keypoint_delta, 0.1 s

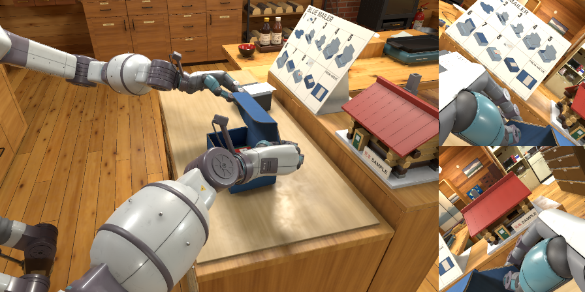R 147 449 640, 23 38 90, 97 0 -25, 0, tips 21 49 152, 29 65 153, 6 71 154. L 56 447 904, 74 37 -56, -60 0 -80, 0, tips 21 -49 152, 32 -65 154, 6 -71 154. Base. Camera 1388, 0 57 82, 100 1 0

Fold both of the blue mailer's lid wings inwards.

R485501504520500497519500494t503524490i500485493m500492496 L491501487513500515510500517t503475490i497516492m501510496 B500500500
